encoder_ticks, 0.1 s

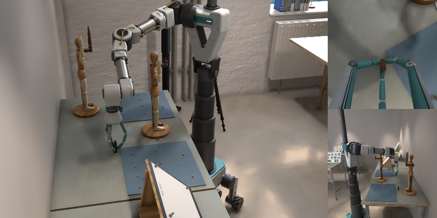R joints 81 13 -108 63 90 -68 -28, 683 -70 23, 0 0 -100, 18 98 0, 14, tips 0 -13 199, 13 7 199, -11 6 200. Torso joints 490. Base. Camera 1739 1081 1050, -69 -55 -47, -62 78 0
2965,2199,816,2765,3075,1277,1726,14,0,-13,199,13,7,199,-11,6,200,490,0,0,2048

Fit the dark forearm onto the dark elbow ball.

2972,2203,818,2775,3076,1272,1729,0,0,-4,197,1,1,194,1,-1,194,490,0,0,2048
